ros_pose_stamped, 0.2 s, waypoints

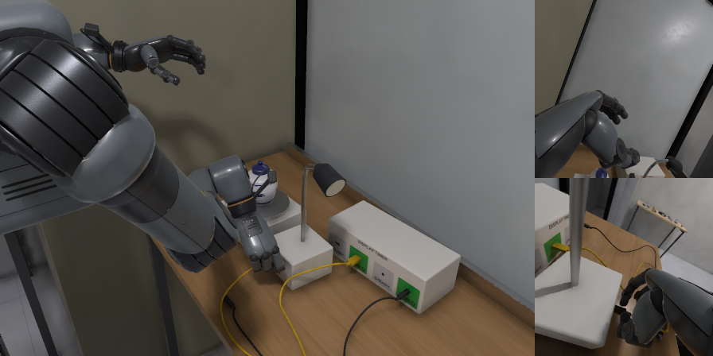R 457 13 46, 19 5 -98, -20 -98 -9, 1, tips 14 32 108, 25 56 110, 6 45 64, -14 42 57. L 412 243 436, 34 -86 -37, -93 -24 -29, 57, tips 17 -10 124, 27 -83 125, 6 -84 125, -16 -84 121. Base. Camera 13 -675 766, 46 72 -52, 83 -55 -2
right_pose: {position: {x: 0.4566, y: 0.0134, z: 0.0461}, orientation: {x: -0.990, y: 0.106, z: -0.091, w: 0.035}}
right_gripper: {position: 0.0015}
right_thumb: {thumb_x: 0.0142, thumb_y: 0.0324, thumb_z: 0.1085}
right_index: {index_x: 0.0247, index_y: 0.0561, index_z: 0.1099}
right_middle: {middle_x: 0.0056, middle_y: 0.0447, middle_z: 0.0639}
right_ring: {ring_x: -0.0135, ring_y: 0.0425, ring_z: 0.0570}
left_pose: {position: {x: 0.4123, y: 0.2426, z: 0.4362}, orientation: {x: 0.602, y: -0.567, z: 0.509, w: 0.238}}
left_gripper: {position: 0.0571}
left_thumb: {thumb_x: 0.0167, thumb_y: -0.0098, thumb_z: 0.1237}
left_index: {index_x: 0.0269, index_y: -0.0832, index_z: 0.1248}
left_middle: {middle_x: 0.0056, middle_y: -0.0837, middle_z: 0.1246}
left_ring: {ring_x: -0.0159, ring_y: -0.0836, ring_z: 0.1211}
base: {forward: 0.0000, left: 0.0000, turn_left: 0.000}

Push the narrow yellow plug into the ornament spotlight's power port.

right_pose: {position: {x: 0.4565, y: 0.0133, z: 0.0461}, orientation: {x: -0.990, y: 0.106, z: -0.091, w: 0.035}}
right_gripper: {position: 0.0097}
right_thumb: {thumb_x: 0.0162, thumb_y: 0.0254, thumb_z: 0.1075}
right_index: {index_x: 0.0257, index_y: 0.0651, index_z: 0.1089}
right_middle: {middle_x: 0.0056, middle_y: 0.0437, middle_z: 0.0689}
right_ring: {ring_x: -0.0135, ring_y: 0.0415, ring_z: 0.0620}
left_pose: {position: {x: 0.4122, y: 0.2426, z: 0.4363}, orientation: {x: 0.602, y: -0.567, z: 0.509, w: 0.238}}
left_gripper: {position: 0.0574}
left_thumb: {thumb_x: 0.0169, thumb_y: -0.0100, thumb_z: 0.1237}
left_index: {index_x: 0.0268, index_y: -0.0834, index_z: 0.1248}
left_middle: {middle_x: 0.0056, middle_y: -0.0836, middle_z: 0.1246}
left_ring: {ring_x: -0.0163, ring_y: -0.0843, ring_z: 0.1211}
base: {forward: -0.0001, left: 0.0000, turn_left: 0.000}
